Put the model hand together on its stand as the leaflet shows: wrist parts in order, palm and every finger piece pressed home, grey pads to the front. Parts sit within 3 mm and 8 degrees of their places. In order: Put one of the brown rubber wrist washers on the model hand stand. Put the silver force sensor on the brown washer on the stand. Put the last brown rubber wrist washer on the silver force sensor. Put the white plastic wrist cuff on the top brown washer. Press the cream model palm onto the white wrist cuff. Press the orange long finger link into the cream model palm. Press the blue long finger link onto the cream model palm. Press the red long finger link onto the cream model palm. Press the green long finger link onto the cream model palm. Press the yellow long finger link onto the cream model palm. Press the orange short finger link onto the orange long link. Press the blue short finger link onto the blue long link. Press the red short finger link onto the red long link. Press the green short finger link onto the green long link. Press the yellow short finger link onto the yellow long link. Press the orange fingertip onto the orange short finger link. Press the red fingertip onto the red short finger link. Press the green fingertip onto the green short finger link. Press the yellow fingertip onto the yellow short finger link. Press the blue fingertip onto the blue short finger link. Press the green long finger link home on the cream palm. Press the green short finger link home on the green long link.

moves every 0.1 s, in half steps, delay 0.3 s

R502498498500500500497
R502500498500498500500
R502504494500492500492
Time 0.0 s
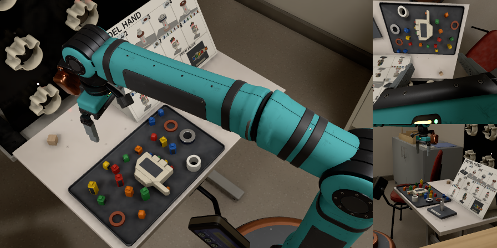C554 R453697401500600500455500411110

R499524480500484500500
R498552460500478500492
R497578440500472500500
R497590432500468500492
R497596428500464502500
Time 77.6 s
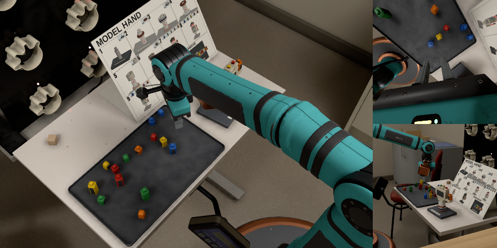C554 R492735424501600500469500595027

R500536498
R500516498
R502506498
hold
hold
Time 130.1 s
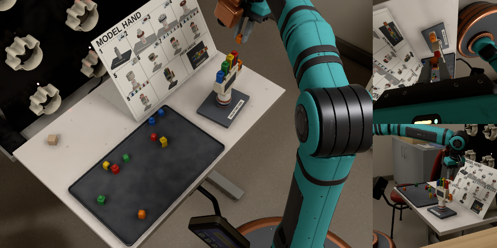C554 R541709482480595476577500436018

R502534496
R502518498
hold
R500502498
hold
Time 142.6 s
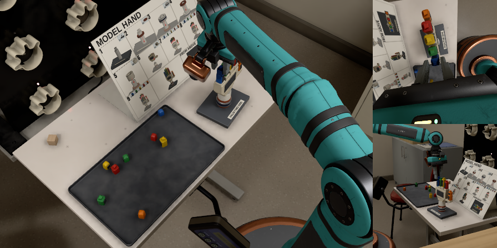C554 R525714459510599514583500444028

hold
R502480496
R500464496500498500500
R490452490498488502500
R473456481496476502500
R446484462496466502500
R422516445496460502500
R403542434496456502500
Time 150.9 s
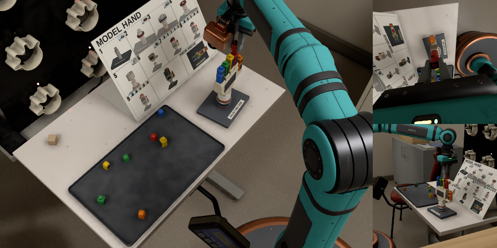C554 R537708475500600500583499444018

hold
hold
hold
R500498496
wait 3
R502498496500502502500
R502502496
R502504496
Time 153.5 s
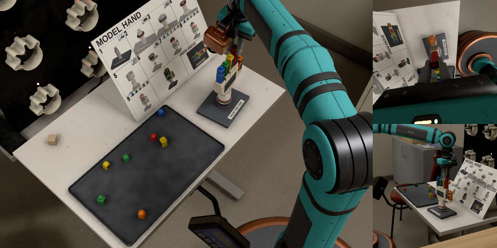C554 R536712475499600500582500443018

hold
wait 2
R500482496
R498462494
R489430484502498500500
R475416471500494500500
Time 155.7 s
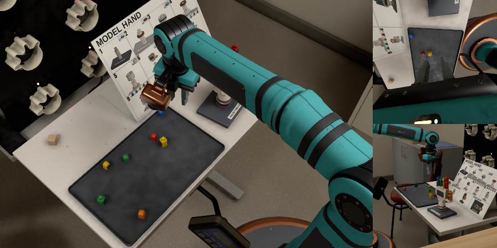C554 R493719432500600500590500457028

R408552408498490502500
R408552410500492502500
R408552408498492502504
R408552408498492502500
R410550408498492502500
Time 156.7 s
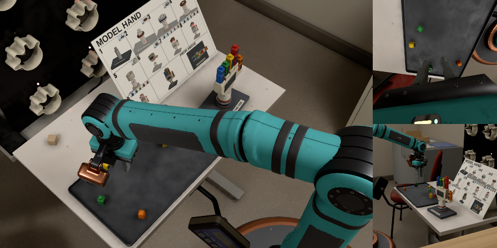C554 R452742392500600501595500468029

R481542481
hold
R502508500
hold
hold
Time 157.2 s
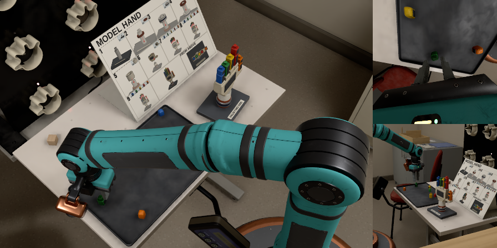C554 R439755380501600500596499473029

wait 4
R502498502
hold
hold
hold
R502512500
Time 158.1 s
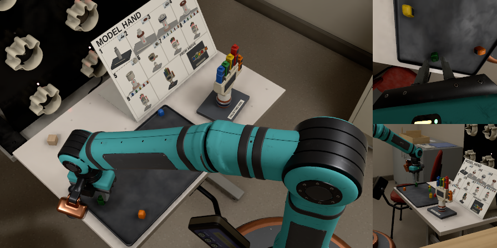C554 R439756380500600500596500473029

R502526500
R502536500
R502534500
R502526500
R502516500
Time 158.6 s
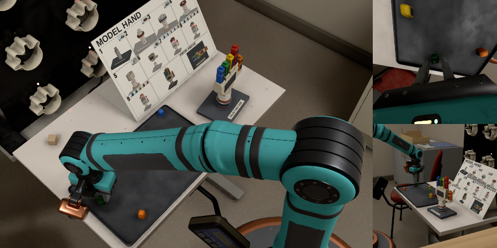C554 R439759380500600500596500473029

hold
hold
hold
R502498500500500502481
hold
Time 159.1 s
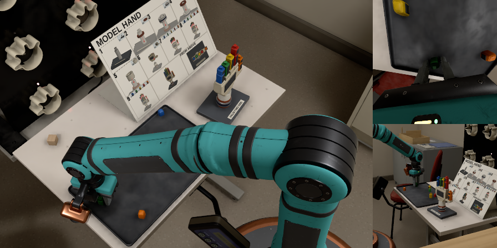C554 R439764381500600500596500473029

hold
hold
R500490500
R502476500500502500492
R513454511500504500500
R533434531500506500500
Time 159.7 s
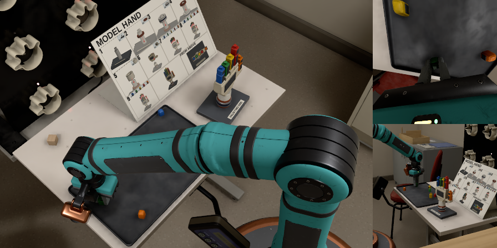C554 R439764381500600500596500473018

R556426552500508500500
R575428567500508500500
R585436576500508498500
R590440580502508498500
R592442582502508498500
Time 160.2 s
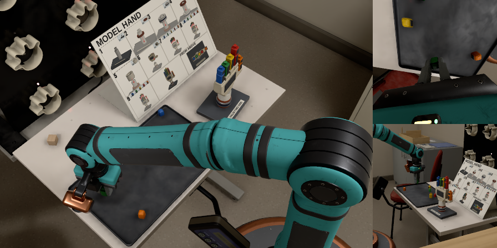C554 R444754385499600500595501470018

R592444582502508498500
R592444582502508498500
R592444582502510498500
R592442582502510498500
R592444584502510498500
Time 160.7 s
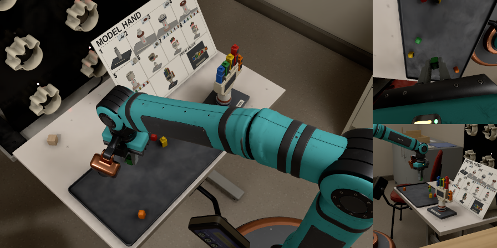C554 R463741402499600499593501464018

R590446584500508498500
R588446582502508500500
R590446580502508498500
R590444580502508498500
R590444580500508498500
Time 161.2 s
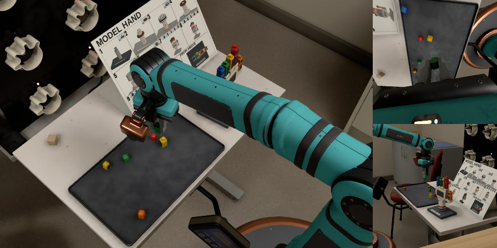C554 R482729421499600499591500458018

R590442580500508498500
R590444580502510498500
R592444580502510498500
R592444580502510498500
R592444580502508498500
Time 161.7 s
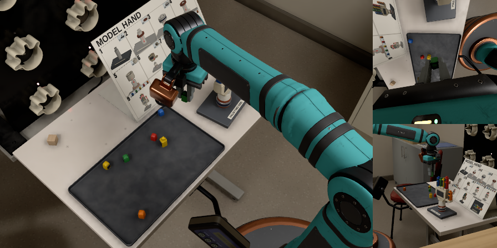C554 R502717439499600499588500453018

R587456576502508498500
R581474573500508498500
R564498555500508498500
R537516532
R517522511
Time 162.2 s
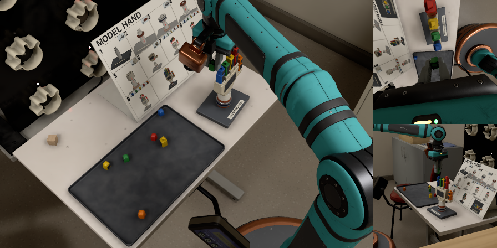C554 R521706456499600500585500447018

R502518502
R500510500
hold
hold
hold
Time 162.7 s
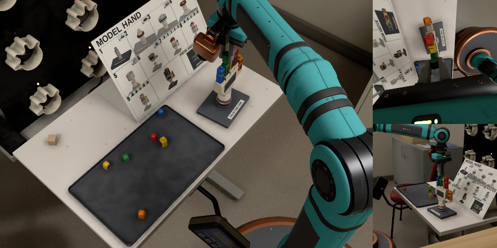C554 R529708464500600500583500444018

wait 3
R500496496
hold
hold
R502498496
hold
hold
R500498498502502500500
R502500500
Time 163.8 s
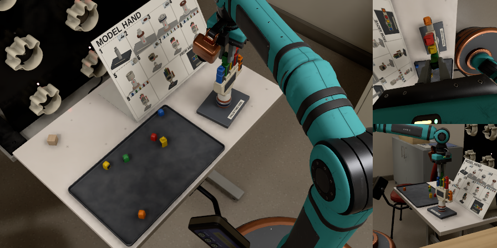C554 R529708464500600500583500444018

R502502500502502500500
R502504498
R500508498
R500510498
R500510498
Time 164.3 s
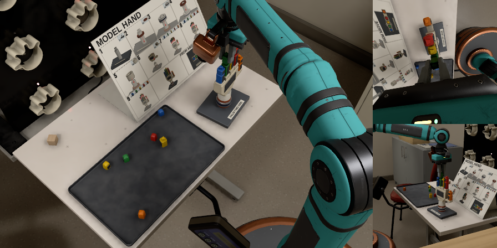C554 R529709464500600500582500443018

R502510498
R502506498
hold
R502502498
R502500498
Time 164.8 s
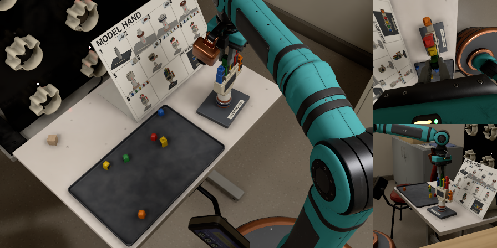C554 R529711464500600501582500443018

R502498498
R502496496
hold
hold
R500496498500500500514
R500496498500500500510
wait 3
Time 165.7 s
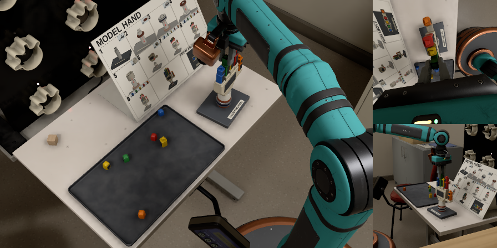C554 R529711464500600501582500443024

hold
R502482498500502500500
R502464498500506500500
R498444496500520500500
R496436492500534500500
R489438488500544500500
R485448487500546500500
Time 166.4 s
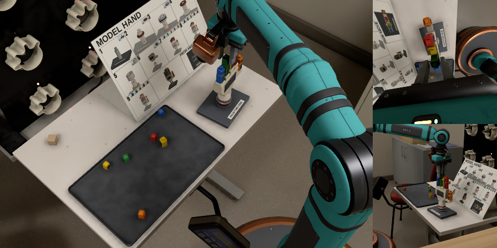C554 R529709464500600500581500442028

R479464483500548500500
R475480477500548500500
R467500471502548500500
R460516466502548500500
R454534462500548502500
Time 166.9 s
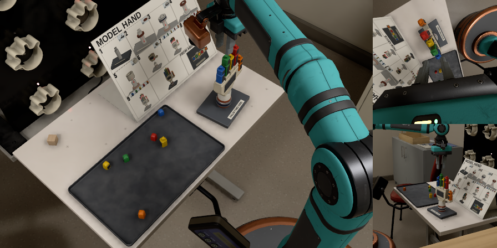C554 R527697462500600500560500420028

R450548460500548502500
R446558456500548502500
R444560454500548500500
R444560452500548500500
R444562454500548502504
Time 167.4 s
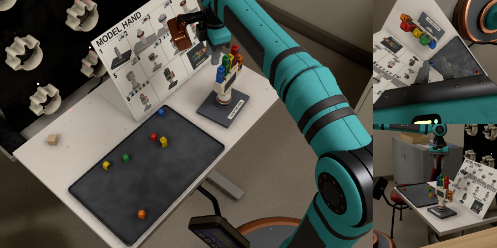C554 R518702455500600500527500404028

R444564454500548502500
R442564454500548502497
R442564456500548502500
R442564454500548502500
R444564454500548502500
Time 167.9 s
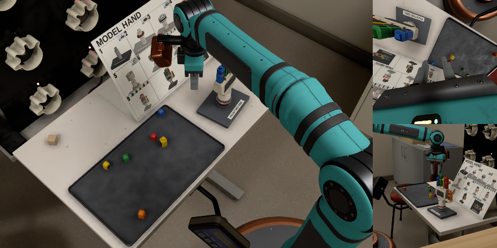C554 R505716446501600500490500401032

R444564454500548502500
R446566458500548500500
R448568460500548500500
R456572466500548502500
R465574472500548502500
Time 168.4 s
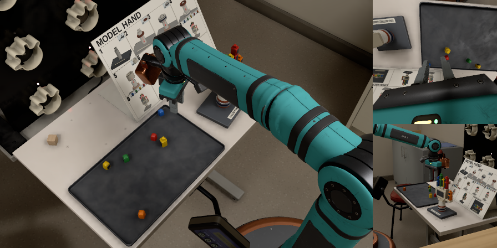C554 R491732435500600500451500413029

R477572479500546502500
R485568487500540500500
R494554492500528500500
R498538496500516500500
R500518498
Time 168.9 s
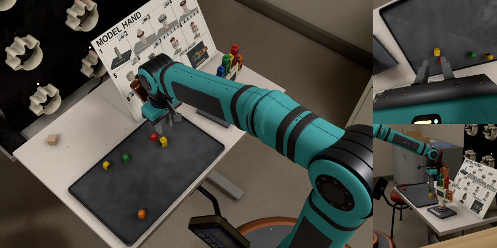C554 R483747429500600500425500434029

hold
hold
hold
R502512498
R502526498
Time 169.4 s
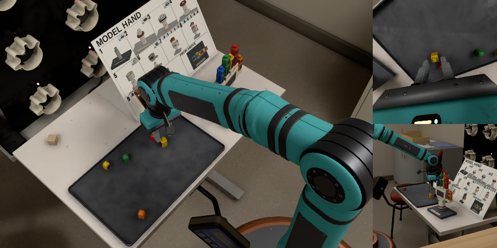C554 R482755429500600500417500444029

R500536498
R500536498
R500526498
R502516498
R502506498
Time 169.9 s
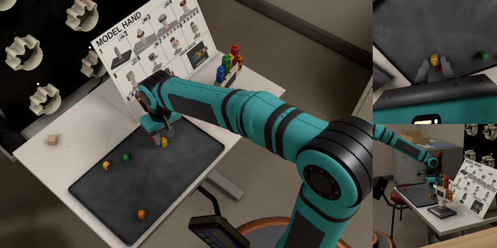C554 R482760428501600500417500444029

hold
R500498500
R500498500500498502481
hold
hold
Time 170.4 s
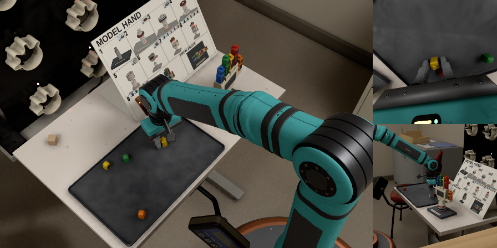C554 R482763428500600500417500444029

hold
R500494498
R502480498502500500492
R502460498502494500500
R504432500500482500500
R506410502500468500500
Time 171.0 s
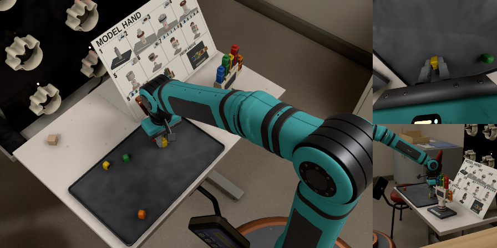C554 R482763428500600500418500443018

R508398506500458500500
R514396509500452500500
R519402513500452498500
R523410517500452498500
R529418521500452500500
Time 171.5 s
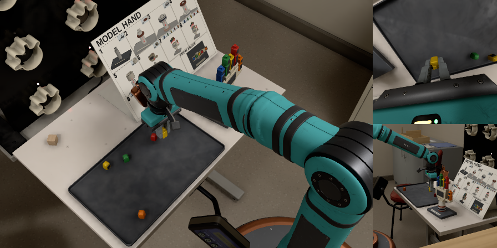C554 R483749429500600500428500431018

R533424525500452500500
R537432526500452500500
R543440530500452498500
R550444536500452500500
R558448542500452500500
